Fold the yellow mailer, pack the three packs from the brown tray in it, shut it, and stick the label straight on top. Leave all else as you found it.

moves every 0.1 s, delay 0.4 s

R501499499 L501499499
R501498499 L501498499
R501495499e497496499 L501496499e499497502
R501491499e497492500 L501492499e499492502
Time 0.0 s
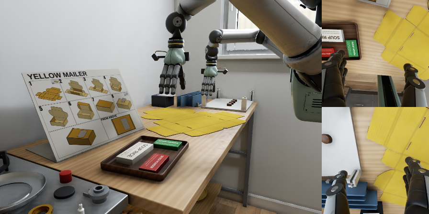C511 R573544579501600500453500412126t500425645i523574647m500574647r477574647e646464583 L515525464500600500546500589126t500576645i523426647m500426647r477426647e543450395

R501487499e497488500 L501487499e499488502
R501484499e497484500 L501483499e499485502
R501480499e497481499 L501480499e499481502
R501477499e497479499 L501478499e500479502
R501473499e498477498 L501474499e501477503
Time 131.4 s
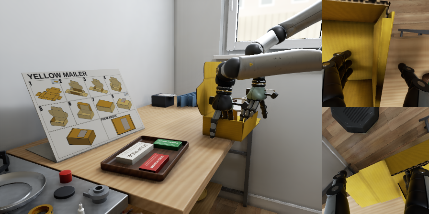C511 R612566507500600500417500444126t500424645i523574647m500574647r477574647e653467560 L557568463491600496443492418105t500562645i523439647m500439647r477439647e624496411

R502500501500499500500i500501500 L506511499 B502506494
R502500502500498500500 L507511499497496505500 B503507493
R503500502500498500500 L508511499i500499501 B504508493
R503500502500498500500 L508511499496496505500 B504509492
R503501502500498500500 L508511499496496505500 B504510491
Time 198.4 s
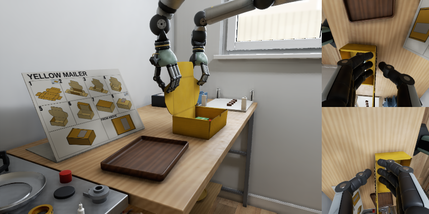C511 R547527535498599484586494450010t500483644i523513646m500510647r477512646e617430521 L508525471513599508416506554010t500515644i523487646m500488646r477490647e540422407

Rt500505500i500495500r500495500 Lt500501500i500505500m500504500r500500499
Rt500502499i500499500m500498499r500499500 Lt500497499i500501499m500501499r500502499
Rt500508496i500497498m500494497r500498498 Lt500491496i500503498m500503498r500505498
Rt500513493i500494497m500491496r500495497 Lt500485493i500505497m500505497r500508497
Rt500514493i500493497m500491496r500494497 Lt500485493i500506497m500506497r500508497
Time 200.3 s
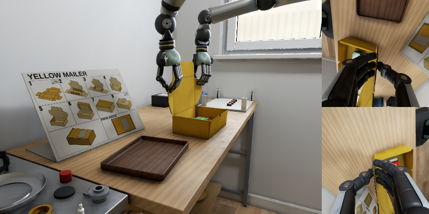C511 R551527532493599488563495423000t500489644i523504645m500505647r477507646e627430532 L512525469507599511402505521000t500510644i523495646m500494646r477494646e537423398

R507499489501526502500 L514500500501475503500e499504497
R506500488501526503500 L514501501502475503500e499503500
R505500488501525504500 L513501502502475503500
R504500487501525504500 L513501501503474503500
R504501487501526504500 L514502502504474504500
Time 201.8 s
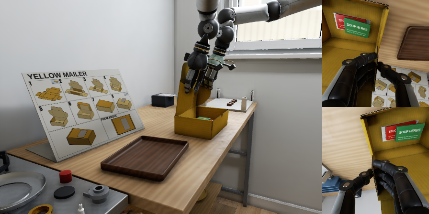C511 R557530515470593521436497423000t500489644i523503645m500505647r477507646e638444540 L530528471468593516461503408000t500510644i523495645m500494646r477494646e536433393

R513522491514502518500e493508493 L512525491509499521500i500503499r500511495
R512522492513502518500e478498484 L511525493510499521500e519552510
R511523494513502518500e465496473 L511526494510499521500e521557501
R510524495514502518500e461506462 L510527493509498521500e522547505
R506516496511502514500 L506520493507498516500e518527512
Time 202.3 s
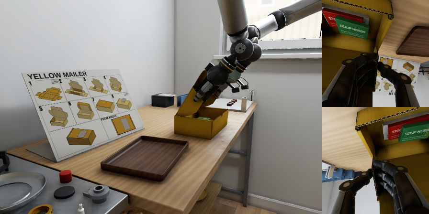C511 R565539510444571543436495423000t500489644i523504646m500505647r477507646e642453539 L538537466436571530461504408000t500510644i523495645m500494646r477494646e540448399

R503506498505501507500 L503509496503500508500
hold
hold
R501499500
hold
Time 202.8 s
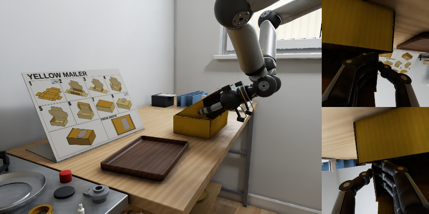C511 R569549507429540557435493424000t500489644i523504646m500505647r477506646e627455525 L542548464417541537462506408000t500510644i523494646m500494646r477494646e549468401

hold
R499499500
hold
hold
hold
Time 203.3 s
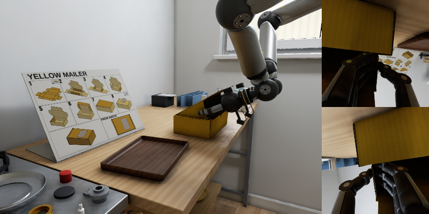C511 R569550508428540558435493424000t500489644i523504646m500505647r477507646e627455525 L542548464416540537462506408000t500510644i523494646m500494646r477494646e549468402

Rt500509496m500493497r500495498 Lt500490495i500503499m500504498r500507497
Rt500502499i500499500m500498499r500499500 Lt500498499i500501500m500501500r500502500
Rt500499500i500501500m500501500r500501500 Lt500501500i500499500m500499500r500499500
hold
Rt500500499i500502500m500501500r500501500 Lt500500499i500498500m500499500r500499500
Rt500500499i500502500m500502500r500501500 Lt500500499i500498500m500498500r500500499
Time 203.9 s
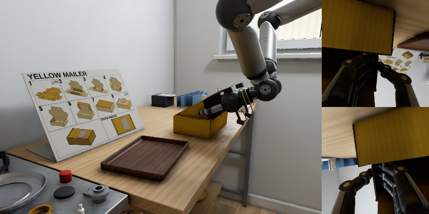C511 R569550508429540557435493424000t500488645i523504646m500505647r477507646e627455525 L542548464416540537462506408000t500511644i523494646m500494646r477494646e549468402

Rt500497499i500504500m500504500r500504500 Lt500503499i500496500m500496500r500497499
Rt500493500i500511500m500510500r500508500 Lt500508500i500491500m500491500r500490499
R501499499t500490500i500512501m500512500r500510501 Lt500511500i500490501m500490501r500488500
Rt500491500 Lt500508501i500492501m500492501r500491501
Rt500494500 Lt500503501i500495501r500496501
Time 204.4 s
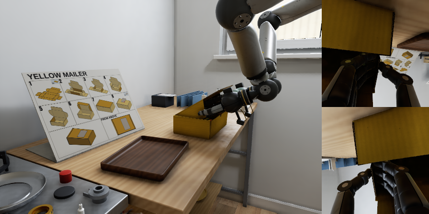C511 R569550508429540558435493424005t500485645i523507646m500507647r477509646e627455525 L542548464416540537462506408005t500514644i523492646m500492646r477491646e549468402

Rt500500501 Lt500499500m500497500
R504498497t500503500 L505497498t500498500
R513492490t500504500i500501500r500501500 L517492493
R522487483 L527488489
R526485480 L530486486
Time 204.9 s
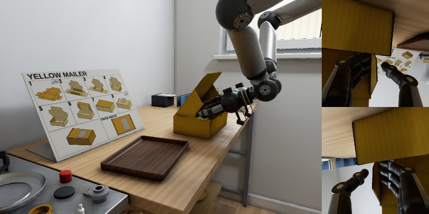C511 R569550508429540558435493424026t500475645i523518647m500519647r477518647e627455525 L542548464416541537462506408023t500522645i523482647m500482647r477480647e549468402

R523487482 L526487488
R512493491 L514492494
R503498498 L505497499
hold
hold
